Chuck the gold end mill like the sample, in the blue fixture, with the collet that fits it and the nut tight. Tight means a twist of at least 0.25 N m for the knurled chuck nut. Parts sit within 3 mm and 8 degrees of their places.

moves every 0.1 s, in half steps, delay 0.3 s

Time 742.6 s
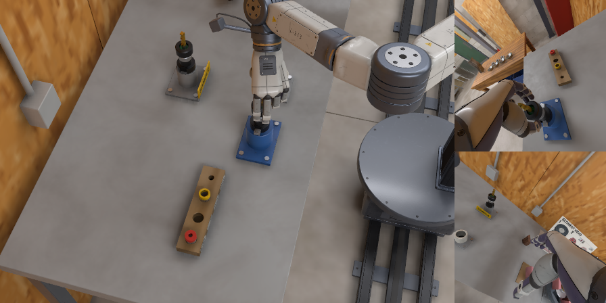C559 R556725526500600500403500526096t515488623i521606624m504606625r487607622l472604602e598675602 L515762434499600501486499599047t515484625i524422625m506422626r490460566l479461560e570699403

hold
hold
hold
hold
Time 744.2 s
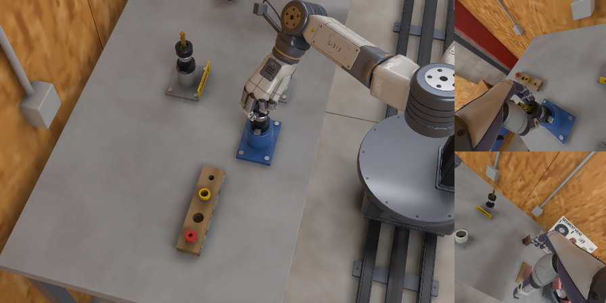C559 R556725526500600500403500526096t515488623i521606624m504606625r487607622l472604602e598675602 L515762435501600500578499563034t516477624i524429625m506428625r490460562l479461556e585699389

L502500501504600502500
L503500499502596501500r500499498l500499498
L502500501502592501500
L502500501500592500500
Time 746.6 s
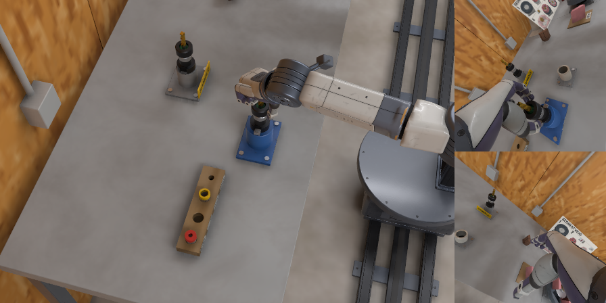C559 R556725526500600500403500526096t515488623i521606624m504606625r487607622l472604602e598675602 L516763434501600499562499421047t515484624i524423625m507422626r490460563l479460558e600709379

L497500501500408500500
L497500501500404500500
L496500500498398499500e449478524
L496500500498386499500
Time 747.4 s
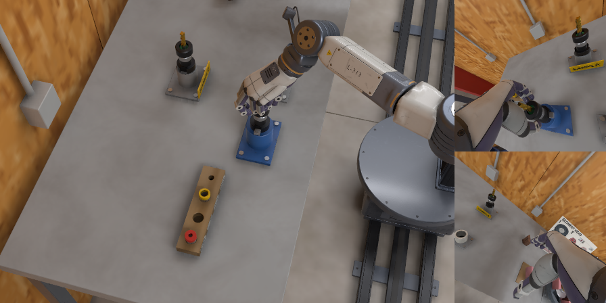C559 R556725526500600500403500526096t515488623i521606624m504606625r487607622l472604602e598675602 L515762435500600501593499538047t515484625i524423625m507423625r490460566l478461559e596708381

L501502498497372497500
L503500499497372497500e425482581
L503500499500378496500e441472575
L500500500499394497500e456466564
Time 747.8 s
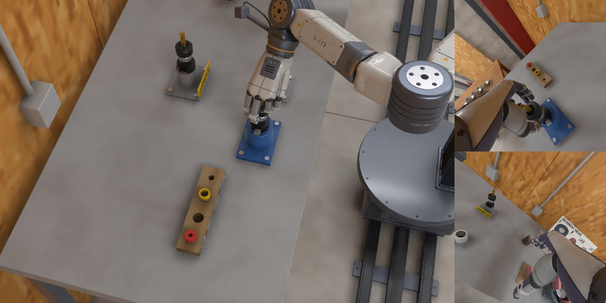C559 R556725526500600500403500526096t515488623i521606624m504606625r487607622l472604602e598675602 L514762434499600501535499594047t515484625i524423625m507423625r490460566l478461559e579702393

L500498500501430498500t500489500i500511500m500510500e476468542
L502498501501490498500t500488500i500512500m500511500
L501498498500548500500t500489500i500511500m500511500
L500500500500592500500t500493498i499501499m499502499r500500499
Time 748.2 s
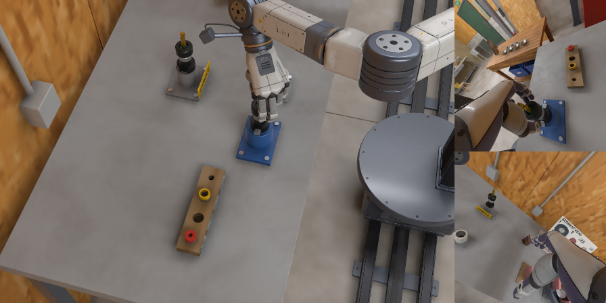C559 R556725526500600500403500526096t515488623i521606624m504606625r487607622l472604602e598675602 L514763434500600500461500592046t515484625i524423625m507423625r490460566l478461559e568698407

L499500502500616500500t501483495i498504498m499505497r500500497l501500498e547492444
L501500503500626500500t502473492i498508497m499508496
L501500503500628500500t502472492i499511497m500511496r500500497l501500497
L502500501502628501500t501474492i499512497r500500497
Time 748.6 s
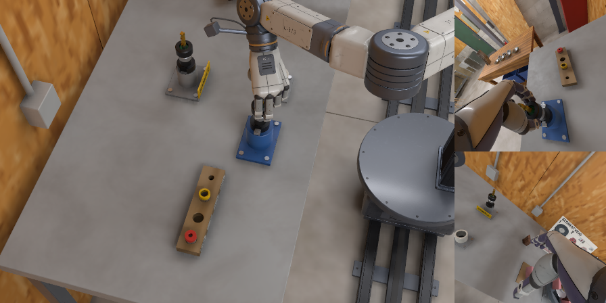C559 R556725526500600500403500526096t515488623i521606624m504606625r487607622l472604602e598676602 L515762434500600500493500600036t515480625i524429626m506428626r490460566l478461559e569695405

L502500501502626501500t501472491i499515496m500515495l500500498
L502498501502626501500r500500497l500500498
L502498501501622503500l500500498
L502498501501614503500r500500497l500499498
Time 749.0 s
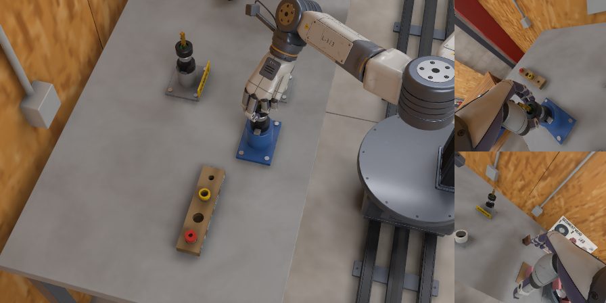C559 R556725526500600500403500526096t515488623i521606624m504606625r487607622l472604602e598675602 L515763435501600500569499572034t516477624i524429625m506428625r490460562l479460556e582697391

L502498501501606503500
L502498501502600501500t501472491r500499498l500499498
L502498501502596501500
L500498500502592501500
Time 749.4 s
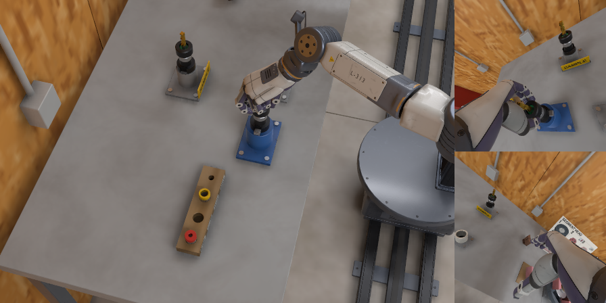C559 R556725526500600500403500526096t515488623i521606624m504606625r487607622l472604602e598675602 L515763435501600499600499503034t515477624i525429625m505428625r490460559l479460553e599707379

L501498498502590501500r499499499l500499499
L501500498502590501500
L500498500502594501500
L500498500500604500500t501472491i497514497r500499499
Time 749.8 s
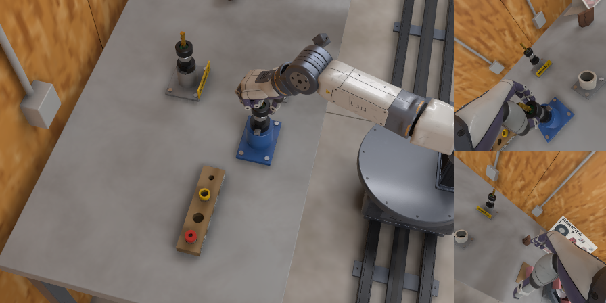C559 R556725526500600500403500526096t515488623i521606624m504606625r487607622l472604602e598675602 L515763435500600499583499444034t515477624i525429625m505428625r491459557l478459552e604710377

L500498500500612500500
L500498500500620500500
L500498500502622501500t500480495i499510498m501511497
L500498500500612500500t500494499i500503499m500503499
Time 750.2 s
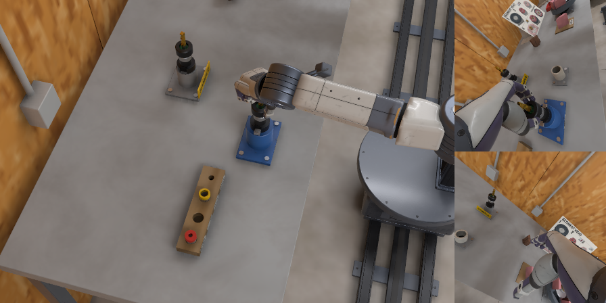C559 R556725526500600500403500526096t515488623i521606624m504606625r487607622l472604602e598675602 L516763434500600499533499406034t515477624i524429625m505428625r490458556l478458551e597708380

L500498500500590500500t500501500i500499500m500499500
L502498501498554499500t500503500i500496500m499497500
L502500501t499505500i500494500m500494500r500500501
Lt499506500i500494500m500494500r500501502l500500503
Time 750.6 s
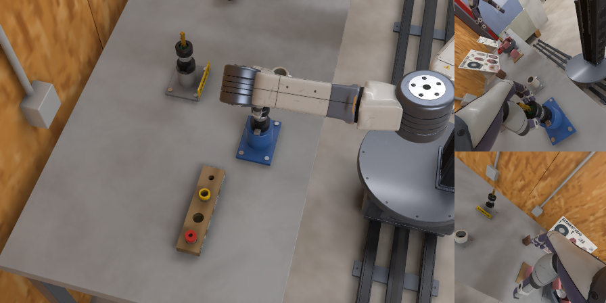C559 R556725526500600500403500526096t515488623i521606624m504606625r487607622l472604602e598675602 L515763434499600500460500408035t515479625i525429625m506427625r490458556l478458551e581706391

Li499497500m501498500r500502506l501502505
Lt500502500m501500500r500501504l500501503
Lt500499500l501502505
L500500500500494500500r500500502
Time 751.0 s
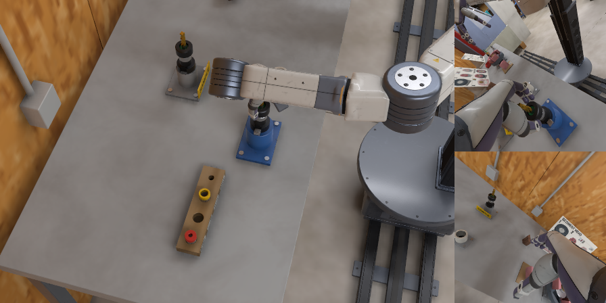C559 R556725526500600500403500526096t515488623i521606624m504606625r487607622l472604602e598675602 L516763434500600500446500416047t515484625i524423625m505421625r490458558l478458553e576706395

L500500500500474500500
L500500500500448500500r500500502l500500502e537494468
L501500498500416500500r500500502
L502498501500392500500r500500502l500500501
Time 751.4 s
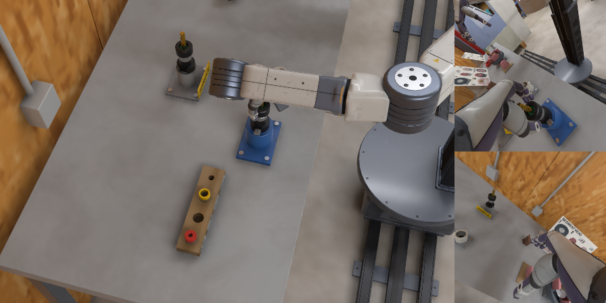C559 R556725526500600500403500526096t515488623i521606624m504606625r487607622l472604602e598675602 L516763434500600500448500415047t515485625i524423625m506422625r490459562l479461558e576706395

L502498501500378500500r500500502
L501498503502380501500r500500502
L499500502501388503500
L498500504501398503500
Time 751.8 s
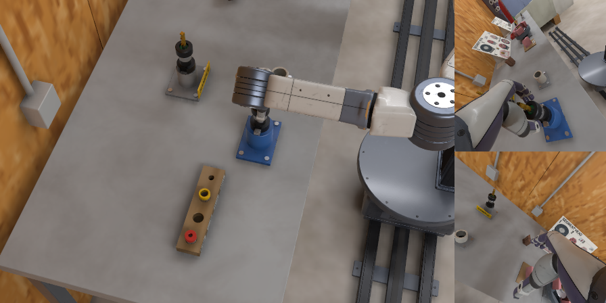C559 R556725526500600500403500526096t515488623i521606624m504606625r487607622l472604602e598676602 L516763434501600499502499400047t515484625i523423625m506422625r490459564l478461560e586706387

L498500504499404502500
L499498502500408500500
L499498502500408500500
L497500501500406500500
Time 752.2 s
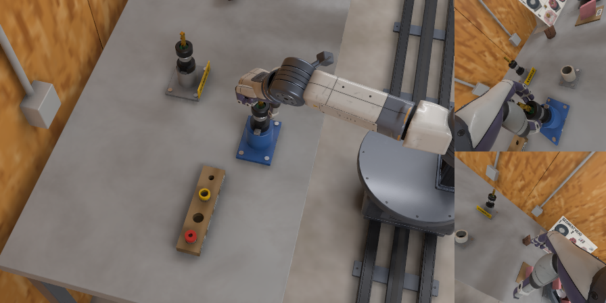C559 R556725526500600500403500526096t515488623i521606624m504606625r487607622l472604602e598676602 L515763435501600499567499426047t515484625i523423625m506422625r490459566l479461560e601710378

L497500501499406502500e481488509
L497500501499402502500
L498500499500392500500e443470528
L498502499500382500500
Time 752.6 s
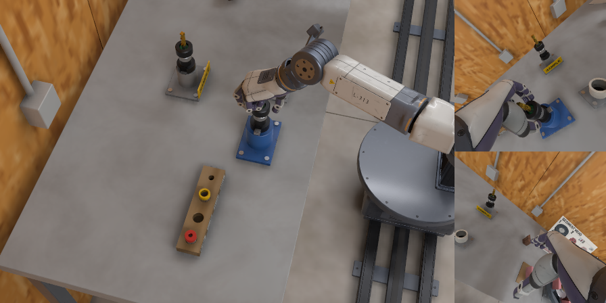C559 R556725526500600500403500526096t515488623i521606624m504606625r487607622l472604602e598676602 L515763435501600500597499478047t515484625i523423625m506422625r490459566l479461560e604711377

L496500498498374499500
L496500498496372498500e395462575
L496500498497372497500
L499500497499372497500
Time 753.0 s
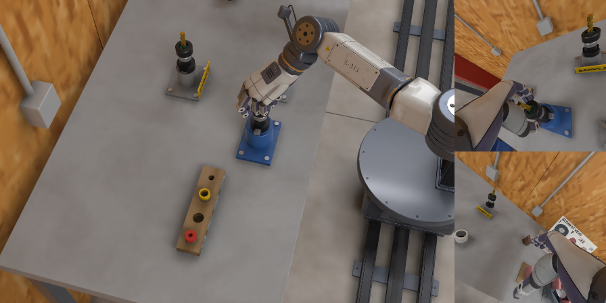C559 R556725526500600500403500526096t515488623i521606624m504606625r487607622l472604602e598675602 L515763435500600501588500547047t515484625i523423625m506422625r490459566l479461560e594706382

L501500498499372497500e422494578
L503502499499374497500e434484576
L502500501499386497500e450468568
L502498501499406497500t500495500i500505500m500505500
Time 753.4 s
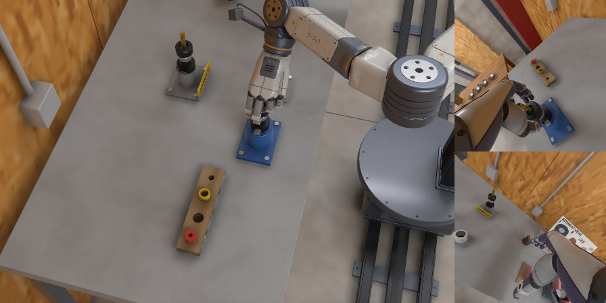C559 R556725526500600500403500526096t515488623i521606624m504606625r487607622l472604602e598675602 L514763434499600501524499597047t515484625i523423625m506422625r490459566l479461560e577701395

L500496500499460497500t500488500i500512500m500512500
L501500498501520498500t500488500i500512500m500512500
L501502498500574500500t501492498i500503499m500503499r500500499l500500499e526488470
L499502502500606500500t502476493i499509497m500509496r500500497l500500498
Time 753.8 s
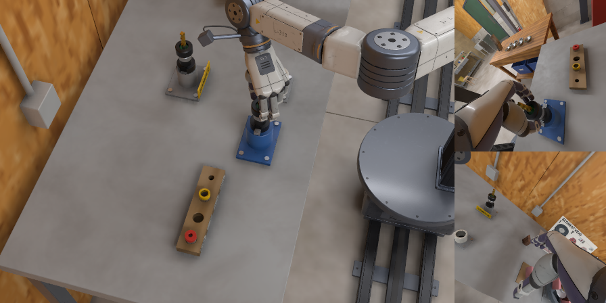C559 R556725526500600500403500526096t515488623i521606624m504606625r487607622l472604602e598675602 L515763434499600500461500592045t515484625i523423625m506423625r490459566l479461560e567697407

L498502504500624500500t504459483i498516494m499516492l501500497
L499500502500626500500t504457482i497519494m499519492r500500497e567506428
L502500501502626501500t504457481i497522493m500522491r500500497l501499497
L502500501502626501500r500500497
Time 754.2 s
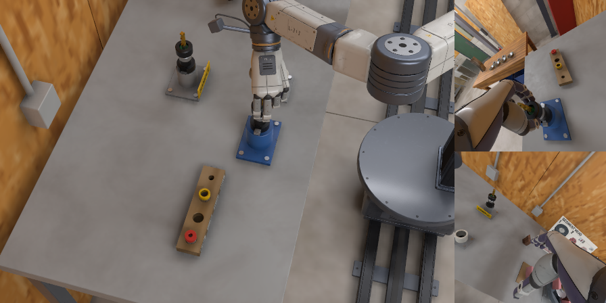C559 R556725526500600500403500526096t515488623i521606624m504606625r487607622l472604602e598675602 L515763434500600500504500600035t516478624i524429625m506428625r490459564l478461558e570696404

L502500501502626501500i498523493r500500497l500500498
L502500501500626500500r500500497l500500498
L502500501500618500500
L501500503502612501500i496522493r500499497l500499498
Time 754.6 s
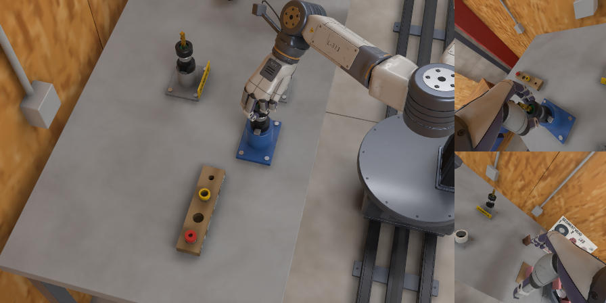C559 R556725526500600500403500526096t515488623i521606624m504606625r487607622l472604602e598675602 L515763435501600500576499565033t516477624i524429625m506428625r490460561l479460555e584699389

L501500503504602502500
L502500501502596501500
L502500501502592501500r499499499l500499499
L500500500500590500500
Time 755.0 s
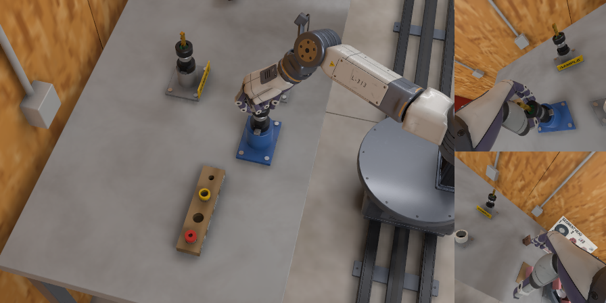C559 R556725526500600500403500526096t515488623i521606624m504606625r487607622l472604602e598675602 L515763435501600499600499494033t515477624i525430625m507428625r490459558l479460553e600708379

L500500500500590500500
L502500501502592501500r500499499
L502500501502600501500
L502500501502608501500
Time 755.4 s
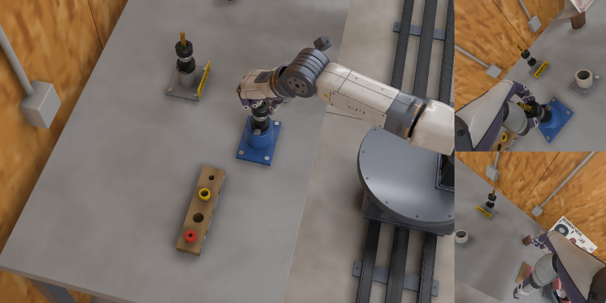C559 R556725526500600500403500526096t515488623i521606624m504606625r487607622l472604602e598675602 L515763434501600499579499438033t515477624i525430625m507428625r490458556l478458552e604710377

L502500501500616500500
L502500501500622500500t504459483i497521494m499521492e407480561
L502500501500618500500t502479494i498510498m499511497
L500500500500604500500t501500500i500499500m501500500
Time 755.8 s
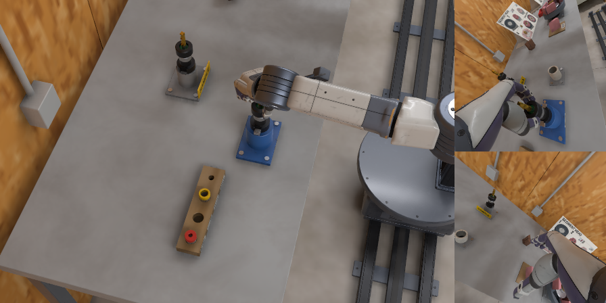C559 R556725526500600500403500526096t515488623i521606624m504606625r487607622l472604602e598675602 L515763434500600500524500403033t515477624i524430625m507428625r490457556l478458551e595708381

Lt500502500i500497500m501498500
L502500501500500500500t500503500i500495500m501495500
L503500499500442500500t498508499i500491500m500491500r500501502l500501502
L503500499500402500500i500495500m499494500r500501504l501503503e577502439
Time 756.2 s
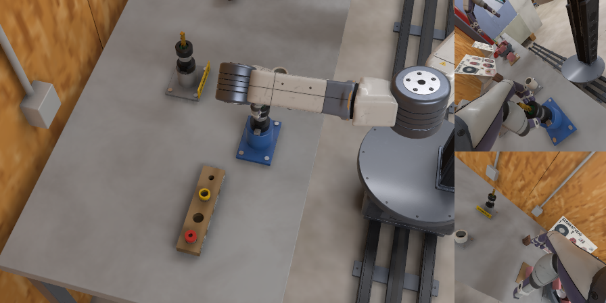C559 R556725526500600500403500526096t515488623i521606624m504606625r487607622l472604602e598676602 L515763434500600500454500411036t516480625i524429625m506428625r490457556l478458551e579705393

L503500499498382499500t499504500i500498500m499499500r500503505l501502505
L502500501500378500500t500499500i499501500r500501506l500501503
L499500502500382500500m500502500r500500504l500500502
L498498504501392503500t500497500r500499503l500500502
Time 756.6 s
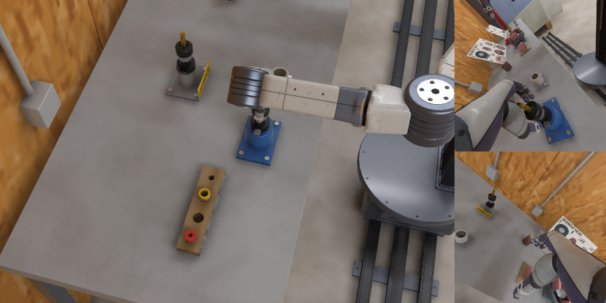C559 R556725526500600500403500526096t515488623i521606624m504606625r487607622l472604602e598676602 L516763434500600500492500400051t515487624i524421625m506420625r490459559l478460554e584706388

L497498503501402503500r500500502
L499500502501406503500r500500502
L499500502499408502500l501500502
L499498502499408502500r500500501
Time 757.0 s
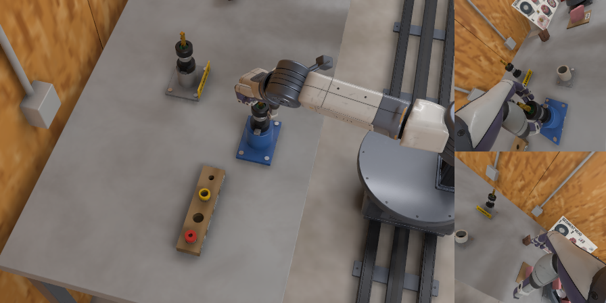C559 R556725526500600500403500526096t515488623i521606624m504606625r487607622l472604602e598676602 L516763434501600499561499421048t515485624i523422625m506422625r490459564l478461557e599709379

L497498503500406500500
L497500501500404500500e470484514
L497500501500398500500
L496500498498388499500e428466537
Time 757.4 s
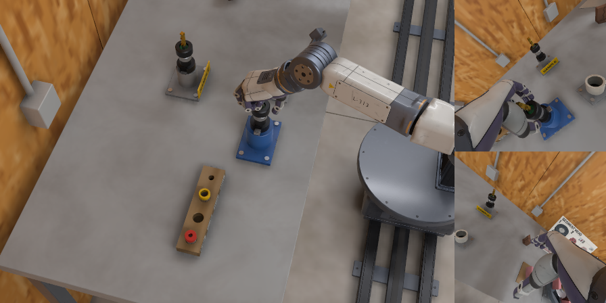C559 R556725526500600500403500526096t515488623i521606624m504606625r487607622l472604602e598676602 L516763435500600500595500470047t515484624i523422625m506422625r490459566l479461559e604711377

L496502498498384499500
L496500498498394499500
L497500501498430499500t500490500i500510500m500511500
L500500500498486499500t500488500i500512500m500512500e484492513
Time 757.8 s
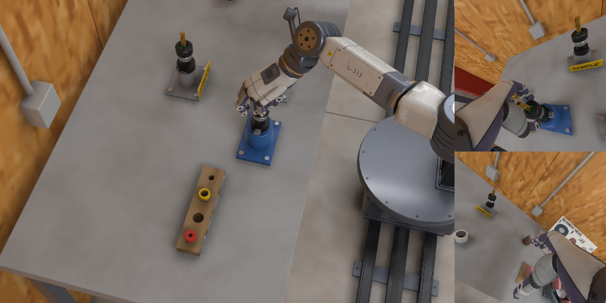C559 R556725526500600500403500526096t515488623i521606624m504606625r487607622l472604602e598675602 L515763435500600501593499537047t515484624i523422625m506422625r490460566l479461559e597707380

L503500499498542499500t500489500i500511500m500511500
L504500500501584498500t501492498i500501499m500504498
L504502500501602498500t502475492i499508497m500511495r500500497l500500498
L504502500500596500500t503460484i498517494m499519491
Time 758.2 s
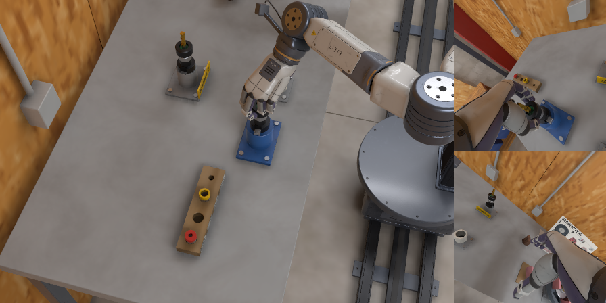C559 R556725526500600500403500526096t515488623i521606624m504606625r487607622l472604602e598675602 L514763435500600500575500566036t515479625i524430626m506428626r490460566l479461559e586703387

L503500499499574502500t503459483i497519494m499521491r500500497l501500497
L500500500501540503500t502458482i497522493m499524490r500500497l501499497
Lr500500497
Lr500500497l500500498
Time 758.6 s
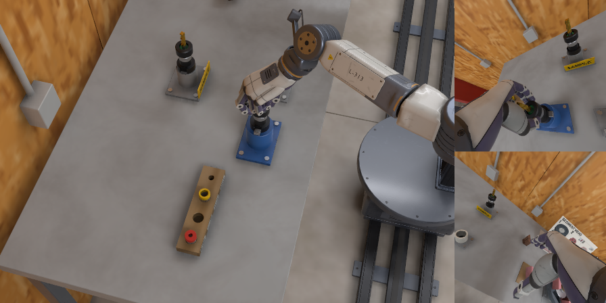C559 R556725526500600500403500526096t515488623i521606624m504606625r487607622l472604602e598675602 L515763435501600500599499512033t517477624i524429625m506428625r490460563l479461557e598708380

L499500497500502500500t500464486i498519495m501520492r500500497l500500498
Lt500466487i498517495m501519493l500500498
Lt499466487r500499497l500499498
L500500500500502500500t500463486i498518495m500520493l500499498
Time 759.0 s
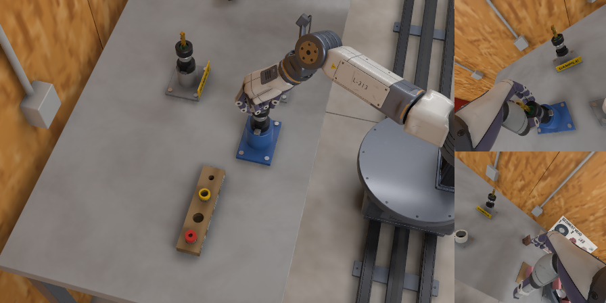C559 R556725526500600500403500526096t515488623i521606624m504606625r487607622l472604602e598675602 L515763435500600500600500500033t517477624i524430625m505428625r490460560l479460554e601709378

L500500500500520500500t501460483i497520494m499522491
L501500498500542500500t501458481i497521493m499524490r499499499l500499499
L501500498500560500500t502460483i497520494m499523491
L501500498500564500500t501460483r499499499
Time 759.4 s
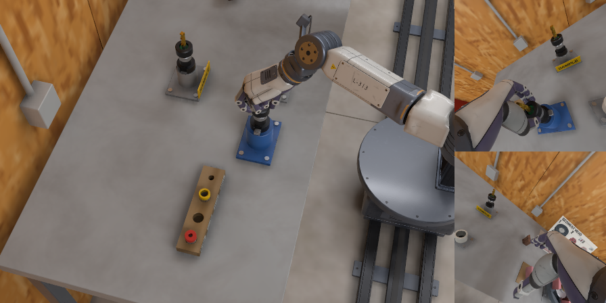C559 R556725526500600500403500526096t515488623i521606624m504606625r487607622l472604602e598675602 L515763435500600500600500499033t516477624i524430625m506428626r490459557l479459552e601709378

L501500498500564500500t502458481i498521493m500524490r500498499
L499500497502564501500
L499500497502564501500
L499500497502564501500
